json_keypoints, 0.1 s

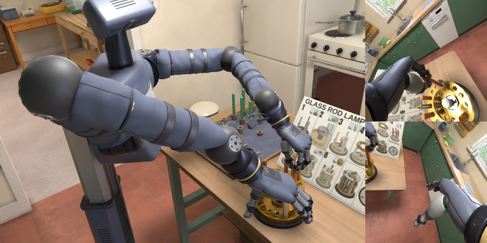R 414 -372 340, 0 0 -100, 100 0 0, 96, tips 15 -12 123, 21 106 124, 4 106 125, -13 107 122, -28 104 102. L 537 -75 225, 5 -3 -100, -70 71 -6, 4, tips 15 -36 124, 24 -56 126, 6 -54 125, -10 -43 56, -22 -42 50. Base. Camera 287 -917 892, -8 87 -49, 99 3 -11
{"right": {"points": [413.6, -372.3, 460.0, 355.5, -372.2, 340.0, 471.5, -372.1, 340.0], "thumb": [14.9, -11.9, 123.1], "index": [21.1, 105.6, 124.2], "middle": [3.9, 106.2, 125.3], "ring": [-12.6, 106.7, 121.6], "little": [-28.2, 104.4, 102.2]}, "left": {"points": [530.8, -71.4, 344.7, 528.4, -66.3, 224.2, 545.3, -83.6, 225.6], "thumb": [15.2, -35.5, 124.3], "index": [23.6, -55.7, 126.1], "middle": [6.2, -53.8, 125.5], "ring": [-9.9, -43.1, 55.6], "little": [-21.8, -41.7, 50.4]}, "base": [0.0, 0.0, 0.000]}

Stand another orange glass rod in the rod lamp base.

{"right": {"points": [413.4, -372.0, 460.2, 355.4, -371.9, 340.2, 471.4, -371.8, 340.1]}, "left": {"points": [530.7, -71.7, 331.8, 529.8, -68.1, 211.5, 543.8, -82.4, 212.6], "thumb": [18.4, -48.8, 120.1], "index": [21.4, -44.7, 121.8], "middle": [5.9, -50.7, 124.4], "ring": [-10.1, -43.3, 55.5], "little": [-21.1, -40.9, 51.1]}}
